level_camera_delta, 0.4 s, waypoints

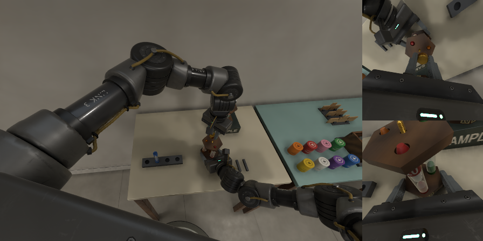R 149 738 379, -25 50 83, 96 0 28, 83. L 140 589 393, 0 100 0, -74 0 67, 25. Base. Head 15 51. Camera 756, 0 78 63, 100 0 0

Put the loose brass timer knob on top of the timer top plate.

R500500500500500500494 L506497496500494499496 B500500500
